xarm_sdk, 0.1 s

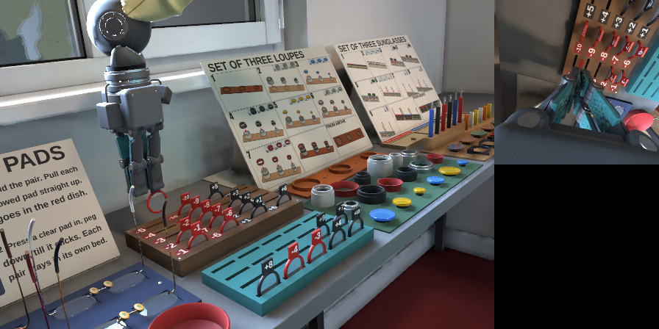R 740 85 82, -1 0 -100, -99 10 1, 3. Camera 198 463 294, 63 -72 -30, -77 -64 -8
arm.set_servo_cartesian([740.2, 85.0, 81.8, 179.6, -0.2, -95.8])
arm.set_gripper_position(21)

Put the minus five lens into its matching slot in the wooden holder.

arm.set_servo_cartesian([749.6, 86.9, 67.5, 180.2, 0.0, -95.7])
arm.set_gripper_position(0)
